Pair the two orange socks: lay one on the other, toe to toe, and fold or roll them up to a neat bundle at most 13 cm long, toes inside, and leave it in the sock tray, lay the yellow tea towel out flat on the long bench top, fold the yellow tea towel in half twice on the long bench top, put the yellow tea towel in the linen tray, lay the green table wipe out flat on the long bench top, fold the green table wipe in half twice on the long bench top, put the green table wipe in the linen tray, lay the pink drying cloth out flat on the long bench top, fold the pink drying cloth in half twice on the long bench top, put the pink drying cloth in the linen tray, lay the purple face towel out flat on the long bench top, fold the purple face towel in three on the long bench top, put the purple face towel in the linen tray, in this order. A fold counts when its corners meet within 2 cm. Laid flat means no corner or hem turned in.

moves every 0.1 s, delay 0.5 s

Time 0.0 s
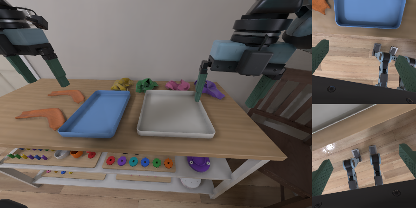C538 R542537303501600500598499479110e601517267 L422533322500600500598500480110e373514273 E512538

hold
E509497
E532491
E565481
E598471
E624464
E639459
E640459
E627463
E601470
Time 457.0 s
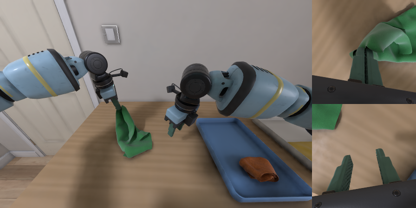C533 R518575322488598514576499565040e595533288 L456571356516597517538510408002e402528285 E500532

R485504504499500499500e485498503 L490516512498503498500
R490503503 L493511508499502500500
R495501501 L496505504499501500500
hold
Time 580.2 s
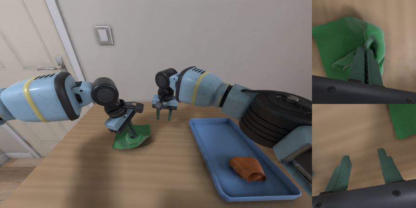C533 R508587355497600507401497510044e561535294 L477584327526596512468521408002e396529282 E500532

R493504500 L500502498500497499500
R498501501501499500500
L500500500500500500500
hold
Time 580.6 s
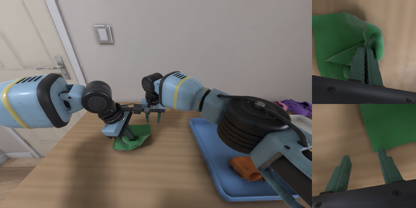C533 R495591356498600508400498500044e548537293 L477584323527594520486524404002e393527279 E500532

L500500500
hold
hold
hold
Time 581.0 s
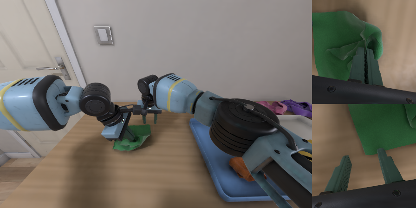C533 R494591356498600509400498499044e545538293 L477584323527594520488524404002e392527279 E500532

R498508500500500501500
R496516499
R496518499
R498515500501500500500
R500513500
R501511500
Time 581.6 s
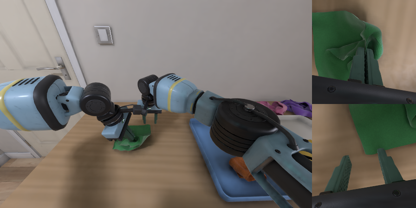C533 R494593356497600509400497499044e546539293 L477584323527594520488524404002e392527279 E500532

R501508500
R501505500
hold
R500504500499500500492
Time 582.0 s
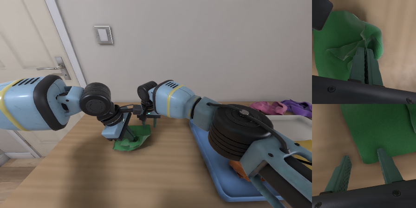C533 R493599356497600509400497499044e546543293 L477584323527594520488524404002e392527279 E500532

R499504500
R497504500500500499492
R496504501
R496504501500500500493
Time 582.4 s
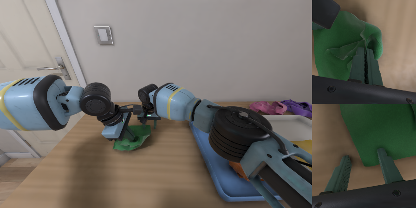C533 R493601356497599510400497499045e546544293 L477584323527594520488524404002e392527279 E500532

R495504500
R495504500500500499492
R494504500
R494504500500500500493
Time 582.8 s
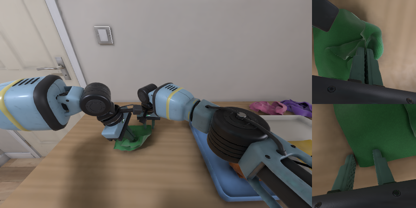C533 R492601356497599509400497499024e544544293 L477584323527594520488524404002e392527279 E500532

R495504500
R496503499500500500496
R495503499
R496503499
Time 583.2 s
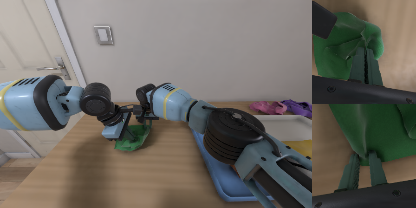C533 R490601356497600509400497499017e541544292 L477584323527594520488524404002e392527279 E500532

R497503499
R498503500499500500497
Re497507499
R498504499500499500495
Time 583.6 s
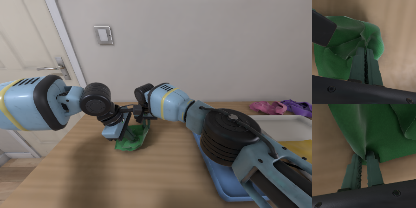C533 R489601356497599510400497499010e539544291 L477584323527594520488524404002e392527279 E500532

R498502500
R498502500500500500500
R498502499
R500500499
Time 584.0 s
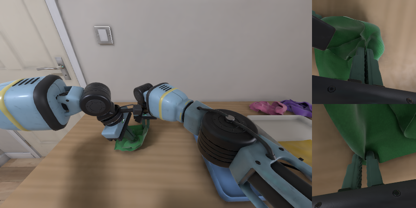C533 R488600356497600509400497499005e538545291 L477584323527594520488524404002e392527279 E500532

R503496499
R506490498499501500500
R509485497499503500500
R511483497499506501500
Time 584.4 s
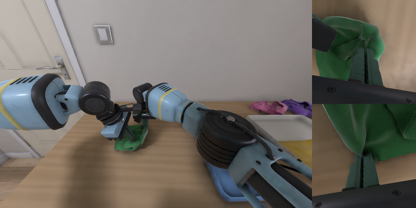C533 R488600356497599510400497499002e538545291 L477583323527594520488524404002e392526279 E500532

R513483497498510501500
R512486497497511501500
R509490498497508500500
R506494499498504500500
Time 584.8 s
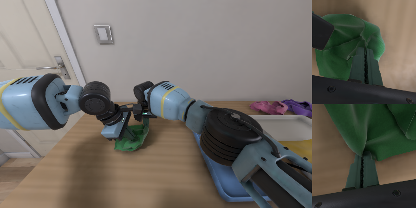C533 R490596355497600509400497501002e542543292 L477583323527594520488524404002e392526279 E500532

hold
R501500500500501500500
hold
hold
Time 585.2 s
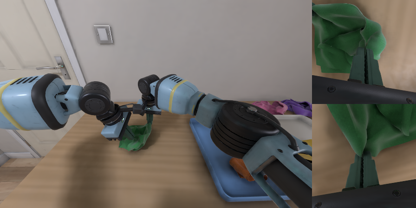C533 R495590354497600506401496515002e547540293 L477583323527594520488524404002e392526279 E500532

hold
hold
hold
R504494501500504501500 L499495501500499501500
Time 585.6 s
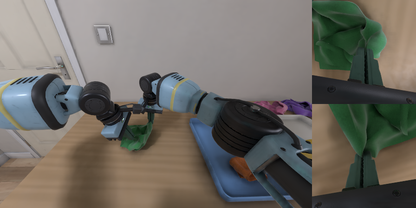C533 R496589354497600506401496517002e548539293 L477583323527594520488524404002e392526279 E500532

R508487502500508502500 L498489502
R511480502500512502500 L498484503501498502500
R513478502500514503500 L497481505501498503500
R514477502500515503500 L497480505500498503500
R515479502500516503500 L497482505500498503500
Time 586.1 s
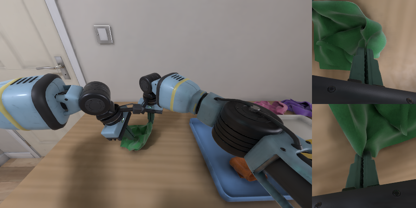C533 R497588354496600506402495521002e549539293 L476582323526594520489524404002e392526279 E500532

R513479501501515503500 L496483506501498503500e504488499
R513479501501515503500e516494500 L495483507501498503500
R513480501501515503500 L495483508501498503500
R513482501501516503500 L496484509501498502500
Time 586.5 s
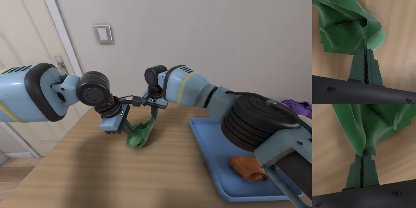C533 R502580355494600507408492538002e555535294 L475575325523595521490524403002e394522279 E500532

R513480502501516502500 L497482512502497502500
R513481502501515502500 L496483513502497502500
R512481502502515503500 L496484514502498503500
R512483502502515503500 L497487514502498503500e509490501
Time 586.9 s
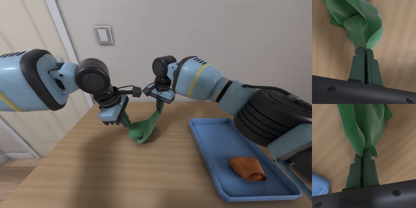C533 R508572355491599510419487558002e562533294 L473568328518596523492525404002e396518279 E500532

R511485501501515503500 L498488514502498502500
R510487501501515503500 L498490515502497502500
R509490501502515502500 L498492515502497503500
R509492501504515502500 L498494515502498503500
